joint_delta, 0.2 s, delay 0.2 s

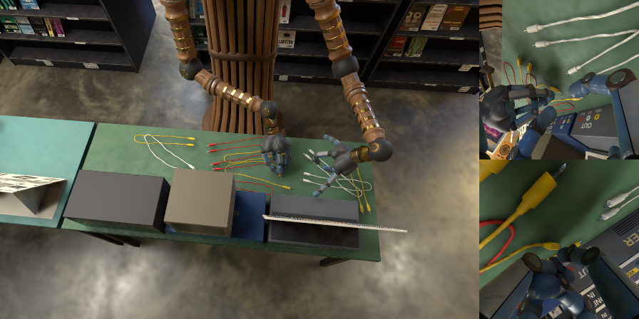R joints 4 12 -67 89 -23 -61 51, 586 227 836, 69 25 -68, 64 23 73, 0, tips 0 17 152, 10 0 179, 0 -24 112, -10 0 179. L joints 69 31 -59 84 63 -110 -101, 576 390 909, -11 -58 -81, 15 79 -59, 31, tips 0 32 167, 137 0 164, 0 -19 163, -140 0 162. Torso joints 499. Base. Camera 1098 121 2061, -41 -6 -91, -9 100 -3

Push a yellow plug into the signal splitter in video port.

Rt500502501i501500500m500499502r500500500 L500500500500500500500510t500510501i477500513m500500500r527500516 B500500500
